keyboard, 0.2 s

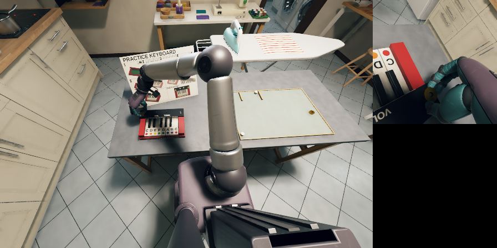R -256 589 413, 0 100 -1, -79 0 -61, 18, tips 13 30 124, 24 64 125, 6 61 123, -10 42 56, -22 41 51. Base. Head -4 60. Camera 667, 0 87 50, 100 0 0

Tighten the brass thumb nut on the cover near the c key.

> e18 x15
